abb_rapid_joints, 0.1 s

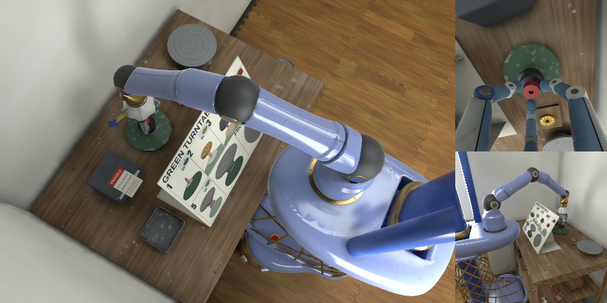R joints -16 58 -13 69 13 55 49, 639 93 94, 0 0 -100, 67 -74 0, 35, tips 0 -25 146, 22 13 146, -22 13 147. Torso joints 556. Base. Camera 228 406 1231, 12 -29 -95, -88 -48 4
MoveAbsJ [-16.2,58.2,-12.9,68.7,13.5,54.6,49.2], vmax, fine, tool0;
g_MoveTo 35.1;
Set_thumb [0.0,-25.4,146.2];
Set_index [22.2,12.8,146.1];
Set_middle [-22.1,12.9,146.8];
Set_torso [556.4];
Set_base [0.0,0.0,0.0];

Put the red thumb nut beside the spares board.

MoveAbsJ [-19.1,58.9,-18.3,68.7,19.1,55.3,71.5], vmax, fine, tool0;
g_MoveTo 34.9;
Set_thumb [0.0,-25.5,146.2];
Set_index [22.3,12.8,146.1];
